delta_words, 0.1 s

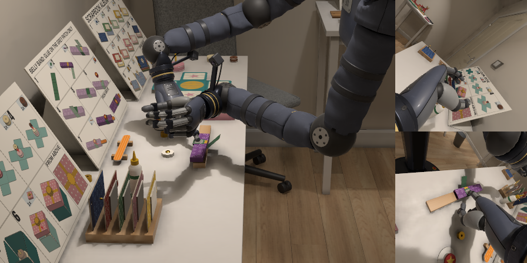R -75 717 1607, -6 99 11, 45 12 -89, 0, tips 33 78 95, 26 143 98, 5 40 64, -10 37 59, -22 38 54. L -119 550 1324, -98 -3 -21, -21 3 98, 49, tips 15 -15 125, 24 -78 125, 7 -78 125, -10 -40 66, -21 -39 60. Camera 740, -1 41 91, 100 3 0

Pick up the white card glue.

R left 1 down 3 away 2 tipaway 1t500500500i500493507m500501500r500500500l500500500 L right 9 down 33 away 3 tipaway 4 ccw 4 tipright 9t500500500i500500500r500500500l500500500
